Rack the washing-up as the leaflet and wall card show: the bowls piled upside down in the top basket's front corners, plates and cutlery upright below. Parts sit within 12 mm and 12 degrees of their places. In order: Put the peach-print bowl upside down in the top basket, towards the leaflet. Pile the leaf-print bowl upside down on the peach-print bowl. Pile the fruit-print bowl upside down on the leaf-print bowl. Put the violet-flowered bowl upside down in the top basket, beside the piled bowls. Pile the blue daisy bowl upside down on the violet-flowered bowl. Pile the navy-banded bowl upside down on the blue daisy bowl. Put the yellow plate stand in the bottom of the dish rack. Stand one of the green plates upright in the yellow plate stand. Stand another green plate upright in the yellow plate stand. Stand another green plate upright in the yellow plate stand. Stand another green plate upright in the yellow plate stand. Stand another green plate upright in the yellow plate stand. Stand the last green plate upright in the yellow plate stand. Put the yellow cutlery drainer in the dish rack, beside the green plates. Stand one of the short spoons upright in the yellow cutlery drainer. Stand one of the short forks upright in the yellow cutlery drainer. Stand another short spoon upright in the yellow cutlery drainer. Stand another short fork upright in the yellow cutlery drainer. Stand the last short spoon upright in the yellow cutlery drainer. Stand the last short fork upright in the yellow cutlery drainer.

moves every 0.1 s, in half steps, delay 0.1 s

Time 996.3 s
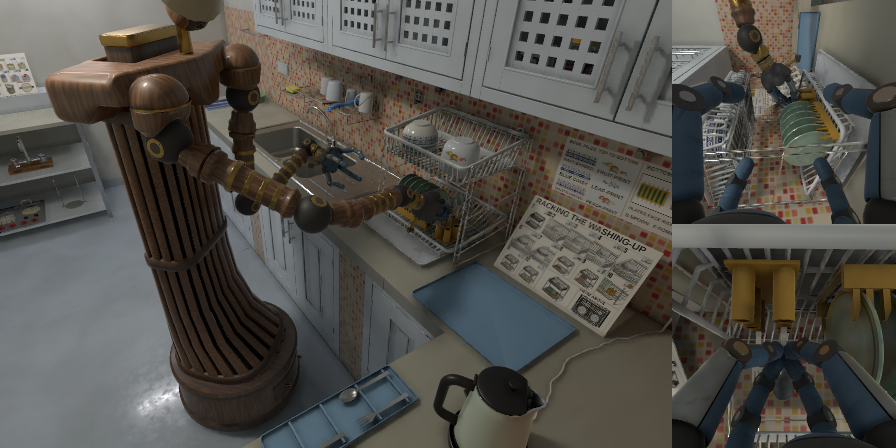C533 R603713594572553546493440580013t500483679i516500679m500516679r484500679e479654490 L515695653568510428444570457130t500574679i574500679m500425679r426500679e403719627

R428472454
R427472456m500503500
R429474458
R437476461e469498439
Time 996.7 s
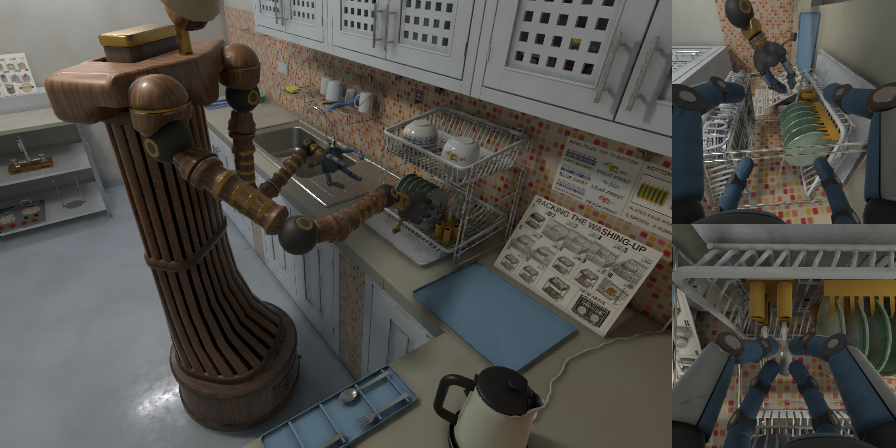C533 R588707584572552545493440580025t500478679i522500679m500522679r478500679e469659473 L515695653568510428444570457130t500574679i574500679m500425679r426500679e403719628

R460486476e484492463
Re498494490
R498500501
hold
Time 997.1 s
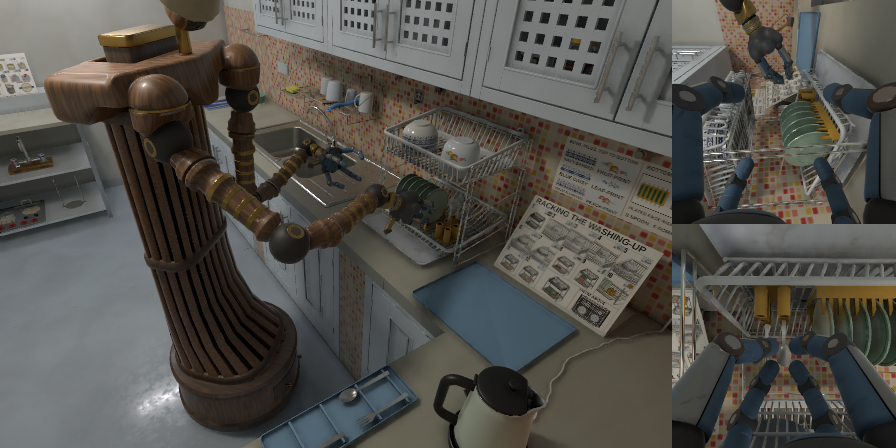C533 R583705581572553546493440580025t500478679i522500679m500522679r478500679e467658468 L515695653568510428444570457130t500574679i574500679m500425679r426500679e403719628

R493496492501502502500
R476492458508512505500
R459488421517524506500
R453488404520528508500
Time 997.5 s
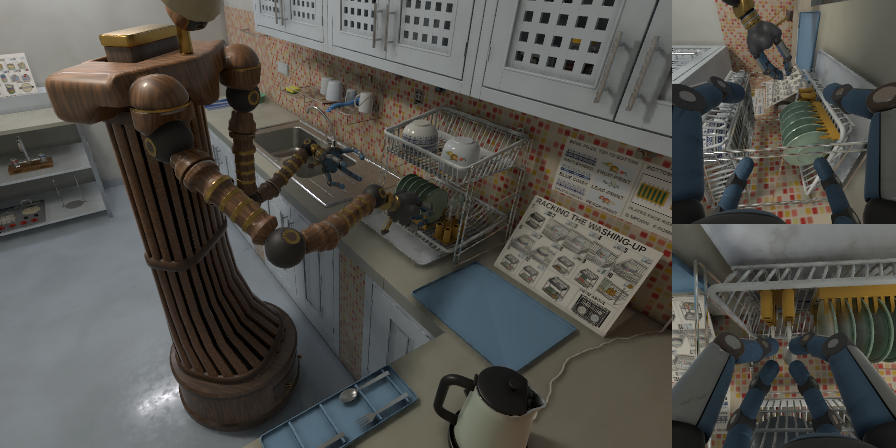C533 R578704572574552542503435576025t500478679i522500679m500522679r478500679e459664462 L515695653568510427444570457130t500574679i574500679m500425679r426500679e403719628

R456488401521530510500
R458488402521530510500e421548463
R457488405521530510500e422542467
R454490404521530510500e420542472
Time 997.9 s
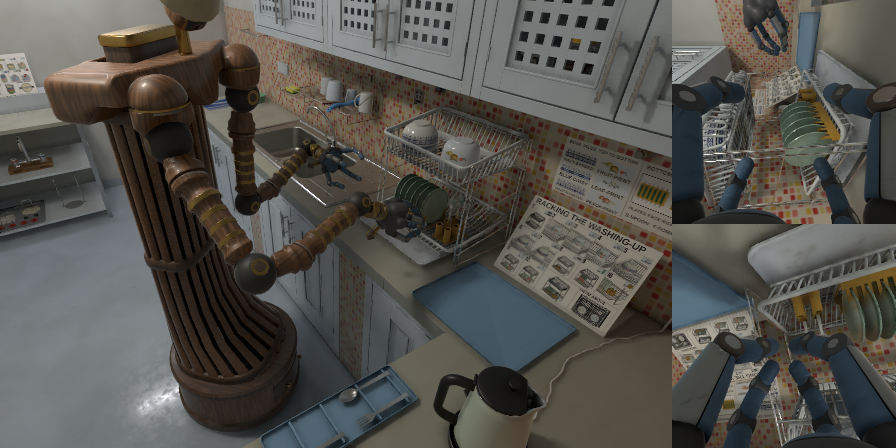C533 R569701550579552533524425562025t500478679i522500679m500522679r478500679e441676453 L515695653568510428444570457130t500574679i574500679m500425679r426500679e403719628

R453490404521530510500e420542478
R454490404521530510500e424536483
R455490406519530512500
R455492406519530512500
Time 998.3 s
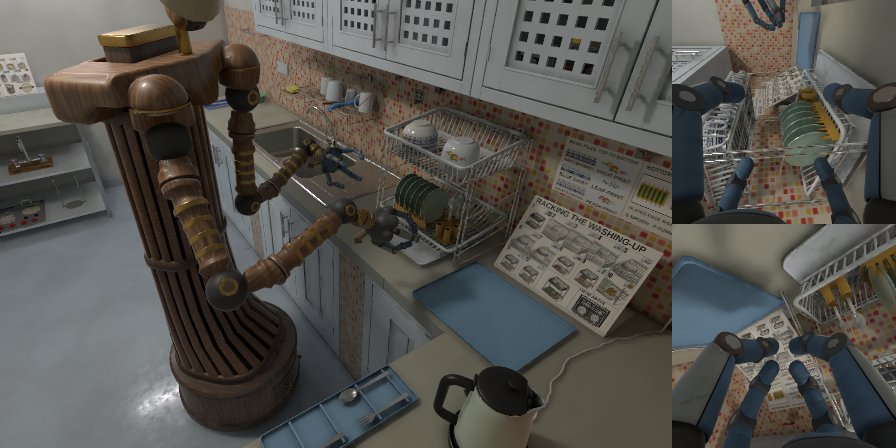C533 R559699528581554523542419542025t500478679i522500679m500522679r478500679e422684449 L515695653568510428444570457130t500574679i574500679m500425679r426500679e403719628

R454492404521530511500
R455494406521530511500e436520493
R458496407519530512500e444514493
R458498407520530514500e447512496
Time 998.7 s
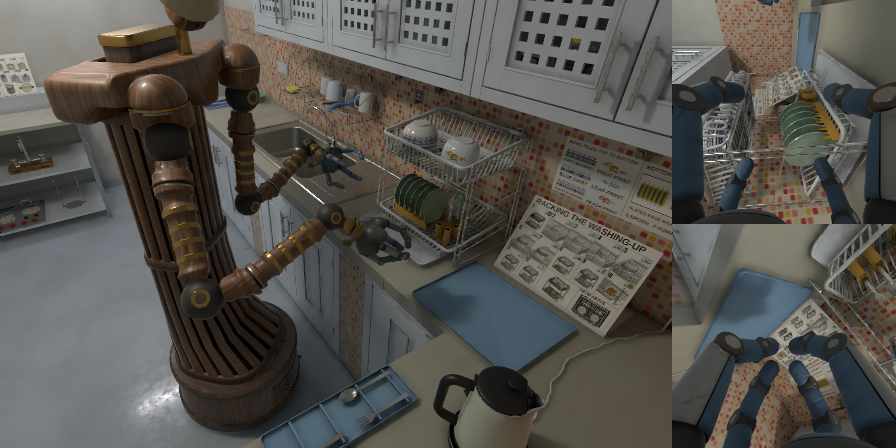C533 R549698507580558514555419518025t500478679i522500679m500522679r478500679e407689447 L515695653568510428444570457130t500574679i574500679m500425679r426500679e403719628

R455498406522528513500
R454496404520528514500
R454496404520528514500
R452502403522528513500e454504496
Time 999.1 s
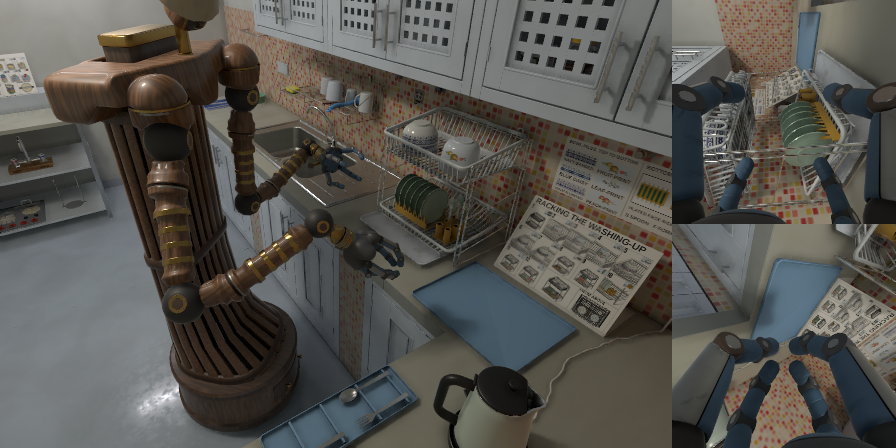C533 R539698486577564507564424491025t500478679i522500679m500522679r478500679e395692447 L515695653568510428444570457130t500574679i574500679m500425679r426500679e403719628

R448506404522528513500e453502494
R450502403520528514500e462498495
R452498403520528514500e469494492
R456500401523528515500e475492490
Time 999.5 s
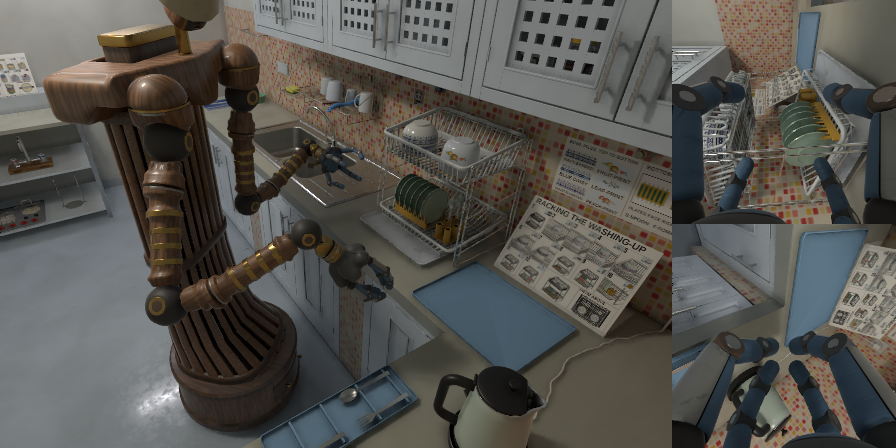C533 R528699464571570502566434465025t500478679i522500679m500522679r478500679e384693446 L515695652568510428444570457130t500574679i574500679m500425679r426500679e403719628

R456502403523528515500e481490488
R455502406520528514500e480488486
R451502407520528514500e479486484
R449500406522528513500e481484483
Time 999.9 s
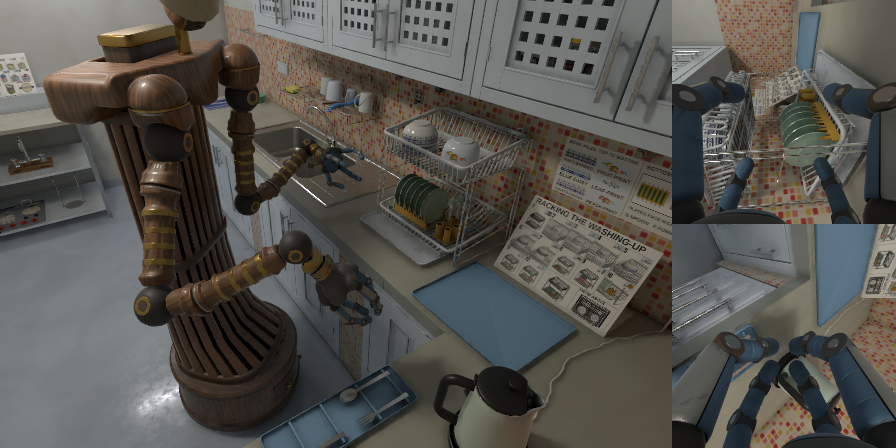C533 R518700442564577501562449441025t500478679i522500679m500522679r478500679e379691444 L515695652568510428444570457130t500574679i574500679m500425679r426500679e403719628

R448500410522528513500e484484485
R454504415520528514500e491482482
R462508420520526514500e499482479
R464510424520526514500e501480480
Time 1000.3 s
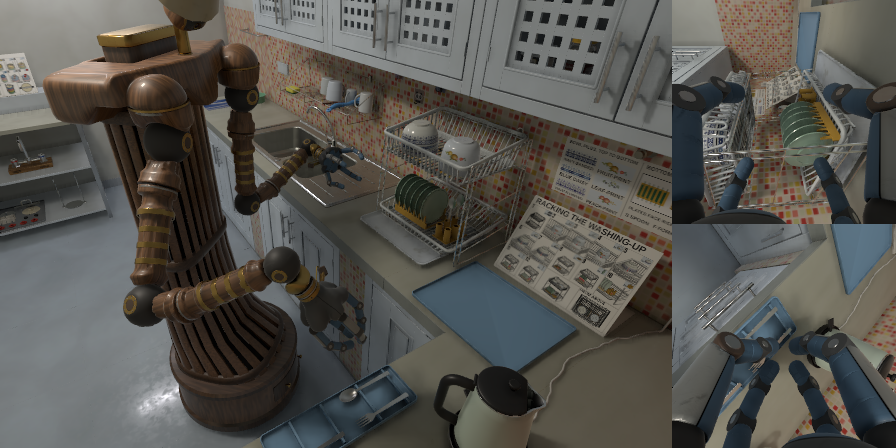C533 R507702422556583502552466422025t500478679i522500679m500522679r478500679e376687441 L514695652568510428444570457130t500574679i574500679m500425679r426500679e403719628

R465510428520528514500e502480482
R467512433520528514500e504480482
R469516437518528515500e508482480
R474520439518528515500e511482483
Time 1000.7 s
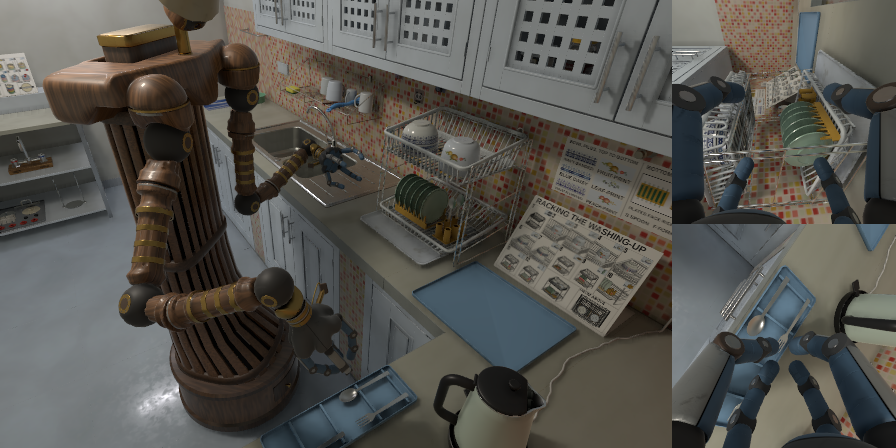C533 R500705406547588505536485408025t500478679i522500679m500522679r478500679e376683437 L515695652568510428444570457130t500574679i574500679m500425679r426500679e403719628

R474524441520528514500e512482485
R476526447519528512500e512484485
R477528455517528513500
R482530456518530515500
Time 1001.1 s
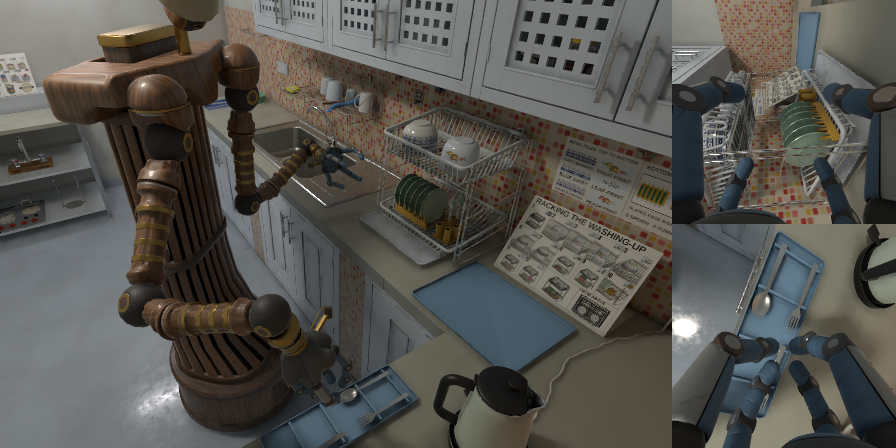C533 R495712394540591509516503401025t500478679i522500679m500522679r478500679e379680434 L515695652568510428444570457130t500574679i574500679m500425679r426500679e403719628

R484532457518530515500
R483532459518528515500
R479534461516526514500
R479538465512522510500
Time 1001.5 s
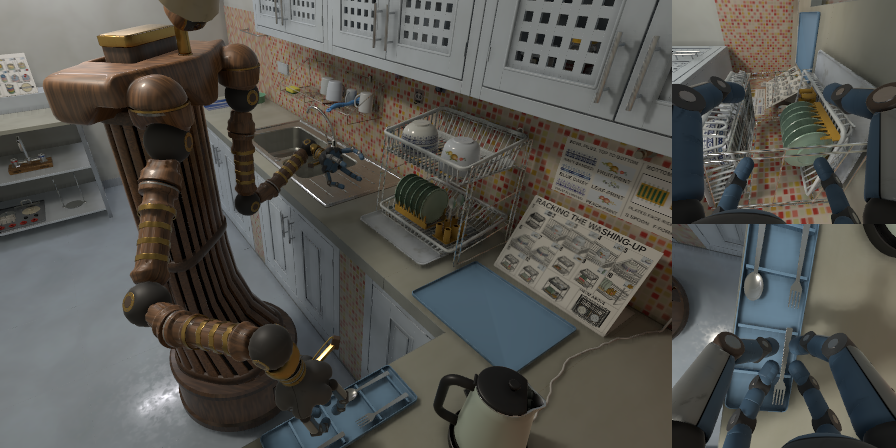C533 R491720385532593516493519402025t500478679i522500679m500522679r478500679e384677431 L515695652568510428444570457130t500574679i574500679m500425679r426500679e403719628

R481542471512518509500e511490494
R489546483506512506500e510496498
R497546491501506504500e510504505
R499530498
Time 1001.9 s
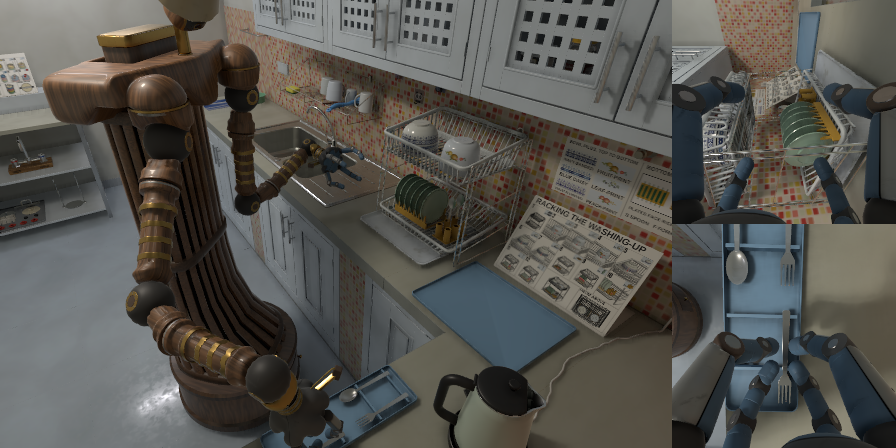C533 R488731380529594519483525405025t500478679i522500679m500522679r478500679e387676431 L515695652568510428444570457130t500574679i574500679m500425679r426500679e403719628

R498508501
hold
hold
hold
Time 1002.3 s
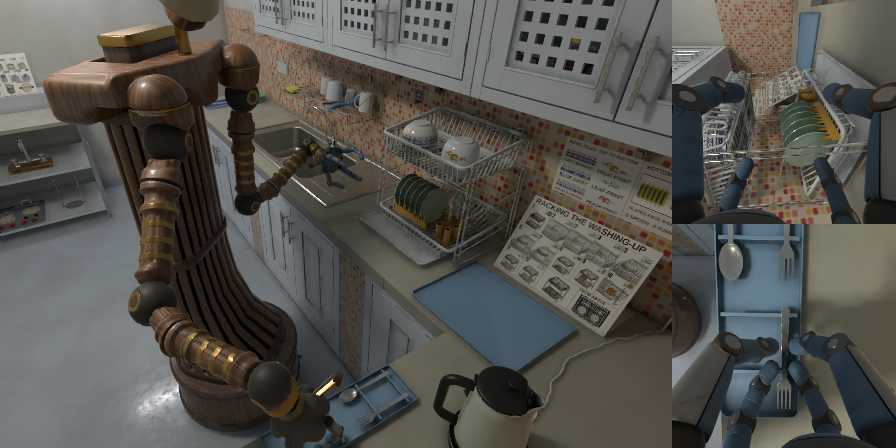C533 R488732379529594518483524404025t500478679i522500679m500522679r478500679e387676431 L515695652568510428444570457130t500574679i574500679m500425679r426500679e403719628

hold
R499496504
R500496506
hold
hold
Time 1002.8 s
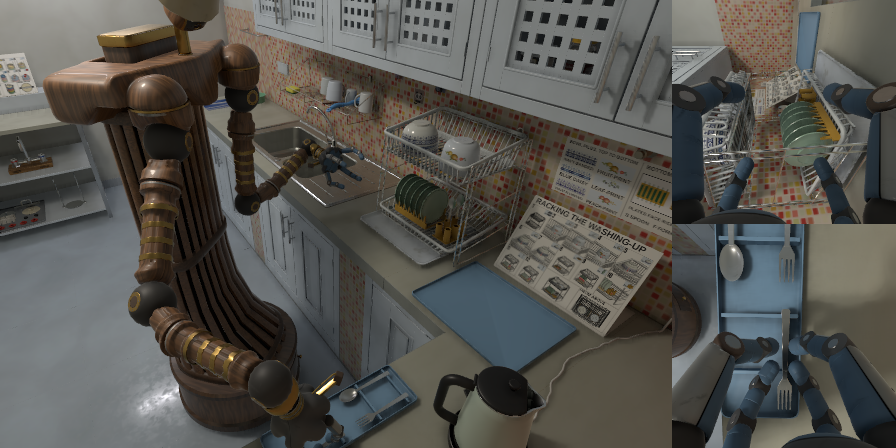C533 R488732380529594518483524404025t500478679i522500679m500522679r478500679e387677431 L515695652568510428444570457130t500574679i574500679m500425679r426500679e403719628

hold
R501514502502502499500
R501530502
R499530504
R498522507
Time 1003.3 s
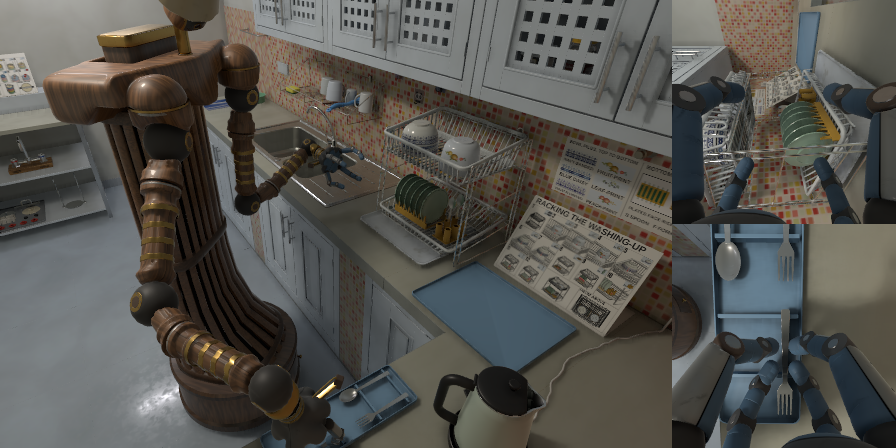C533 R489737380529594519482525405025t500478679i522500679m500522679r478500679e388678433 L515695652568510428444570457130t500574679i574500679m500425679r426500679e403719628

R496514508500496500500
R495508508500494500500
R493506511498492501500
R493506511498492501500
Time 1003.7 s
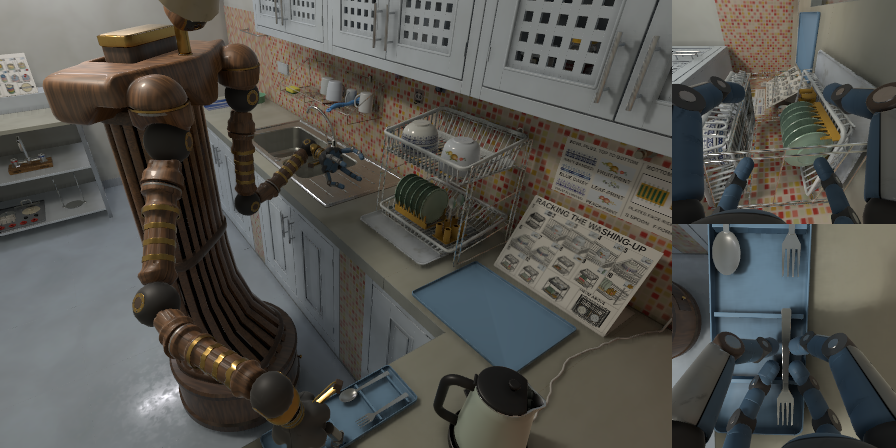C533 R488740381528594520485525404025t500478679i522500679m500522679r478500679e387679434 L515695652568510428444570457130t500574679i574500679m500425679r426500679e403719628

R496502508
hold
hold
Rt500503500i497500500m500498500r502500500
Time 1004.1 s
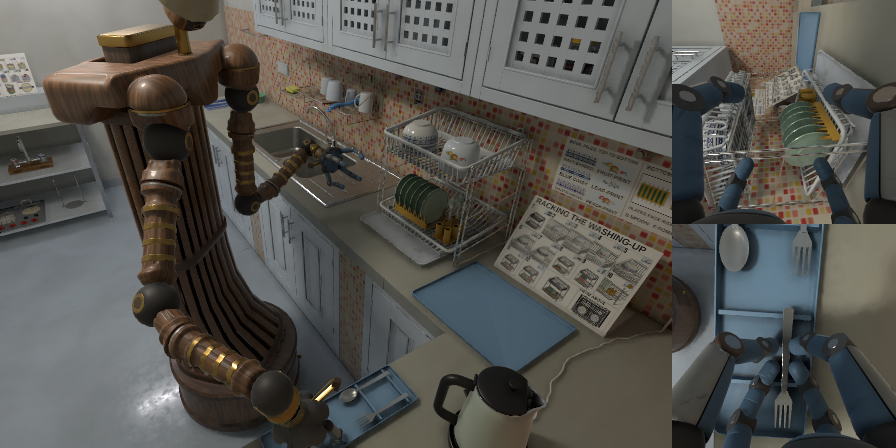C533 R487741382528594520488524404024t500478679i522500679m500522679r478500679e387680434 L515695652568510428444570457130t500574679i574500679m500425679r426500679e403719628

Rt500505500i495500500m500496500r504500500
Rt500505500i495500500r504500500
Rt500505500i494500500m500496500r505500500
Rt500505500i494500500m500495500r505500500
Rt500505500i499500499m499500500r500501500
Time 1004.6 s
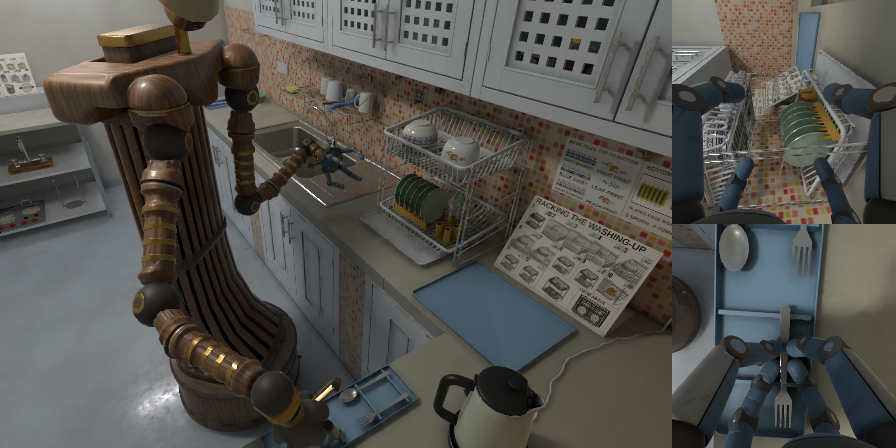C533 R487741382528594520488524404015t500484679i517500680m501518679r482499679e387680434 L515695652568510428444570457130t500574679i574500679m500425679r426500679e403719628

Rt500502498i496500497m499497498r503501498
Rt500503497i492500495m499493496r507501496
Ri493500497
hold
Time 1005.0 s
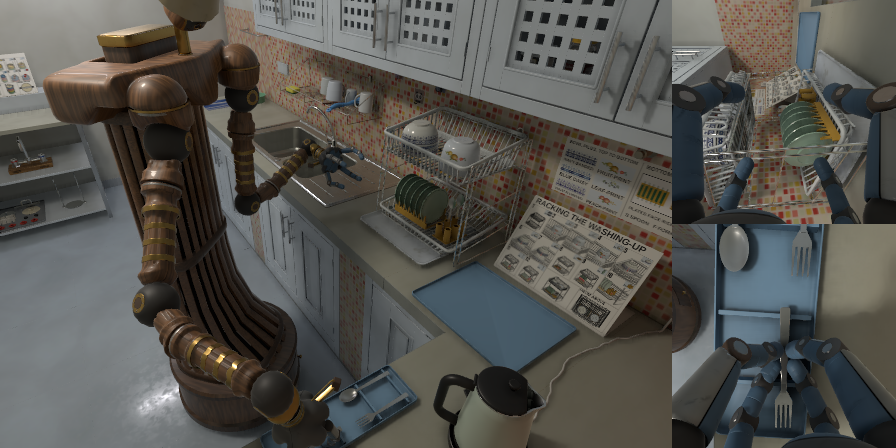C533 R487741382528594520488525404011t500486678i514501678m501517678r484499679e387680434 L515695652568510428444570457130t500574679i574500679m500425679r426500679e403719628

R499498503i496499498m499495497
Rr506502497
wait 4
R499496503
R499498504i496498498m498495497r507503496
hold
R499492503
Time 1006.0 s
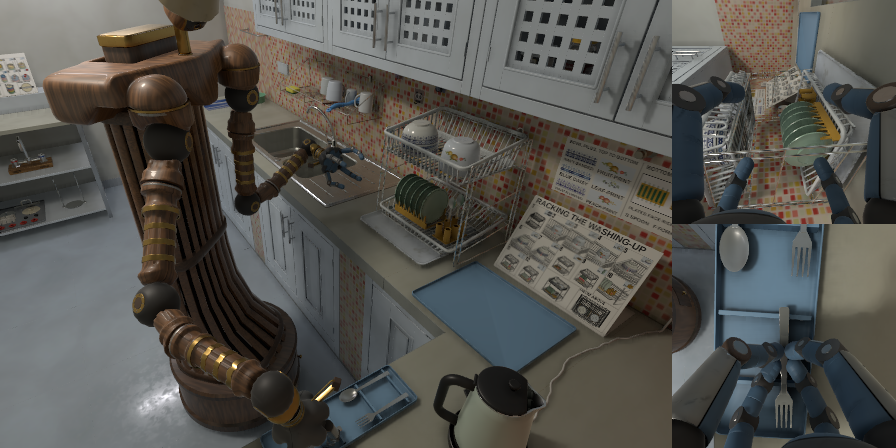C533 R488741383528594520488525404010t500486678i514501678m501517678r484499678e387680434 L515695652568510428444570457130t500574679i574500679m500425679r426500679e403719628

R496486501
R496474501e495490491
R496462501i497498499m496495498r506503497e496486489
R498456501e498484488
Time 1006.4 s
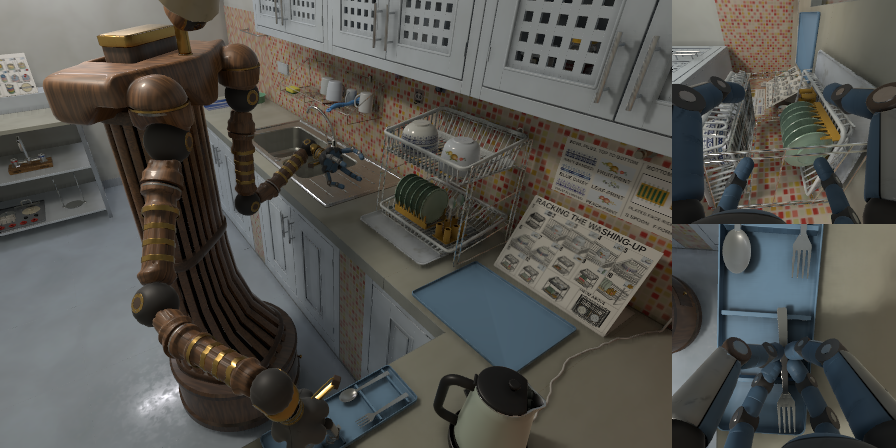C533 R487738382528594520488524404010t500486678i514500678m502516677r484499678e386678433 L515695652568510428444570457130t500574679i574500679m500425679r426500679e403719628

R501458502
R501472502
hold
R499496503
